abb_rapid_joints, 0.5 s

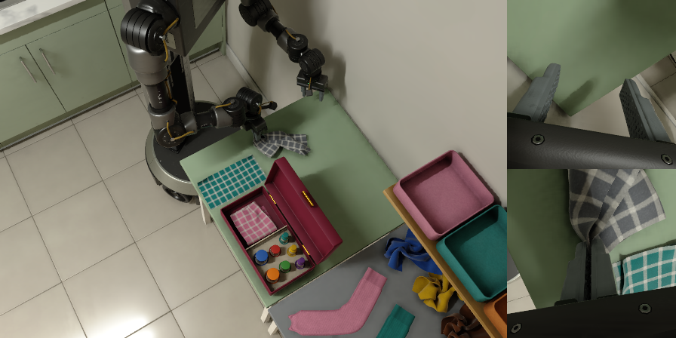R joints 8 16 -49 98 -29 -86 16, 371 -114 52, 25 -9 -96, 85 -46 26, 3. L joints 10 1 -22 87 -4 -88 -60, 490 138 83, 17 1 -99, -98 -6 -17, 60. Torso joints 944. Base. Camera 714 -936 1753, -16 37 -91, 89 46 3
T_ROB_R: MoveAbsJ [8.2,15.7,-48.9,98.1,-28.6,-85.8,16.5], vmax, fine, tool0;
T_ROB_R: g_MoveTo 2.6;
T_ROB_L: MoveAbsJ [10.4,0.7,-21.7,87.5,-4.1,-87.9,-60.5], vmax, fine, tool0;
T_ROB_L: g_MoveTo 60.3;
Set_torso [944.1];
Set_base [0.0,0.0,0.0];

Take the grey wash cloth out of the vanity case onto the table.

T_ROB_R: MoveAbsJ [8.6,16.7,-53.2,96.3,-23.5,-85.0,22.7], vmax, fine, tool0;
T_ROB_R: g_MoveTo 0.0;
